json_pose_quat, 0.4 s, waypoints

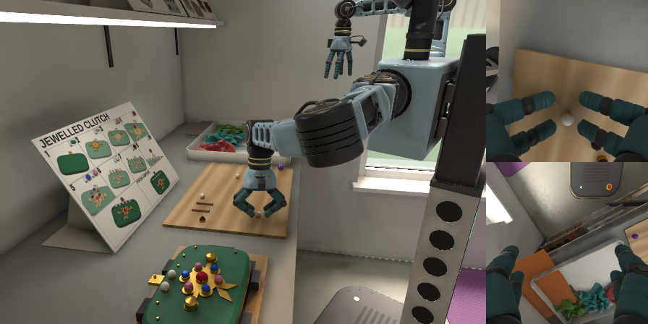R 365 -248 327, 0 0 -100, 0 100 0, 112, tips 19 -66 131, 19 66 131, -19 66 131, -19 -66 131. L 276 376 24, -9 11 -99, 78 62 0, 23, tips 19 19 109, 19 -20 109, -19 -19 109, -19 20 109. Base. Camera -167 1001 476, 58 -73 -36, -78 -62 0
{"right": {"position": [0.365, -0.248, 0.327], "rotation": [0.001, 0.000, -1.000, -0.001], "gripper": 0.112, "thumb": [0.019, -0.066, 0.131], "index": [0.019, 0.066, 0.131], "middle": [-0.019, 0.066, 0.131], "ring": [-0.019, -0.066, 0.131]}, "left": {"position": [0.276, 0.376, 0.024], "rotation": [0.064, -0.435, -0.898, -0.031], "gripper": 0.023, "thumb": [0.019, 0.019, 0.109], "index": [0.019, -0.020, 0.109], "middle": [-0.019, -0.019, 0.109], "ring": [-0.019, 0.020, 0.109]}, "base": [0.000, 0.000, 0.000]}

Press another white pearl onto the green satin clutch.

{"left": {"position": [0.278, 0.375, 0.016]}}
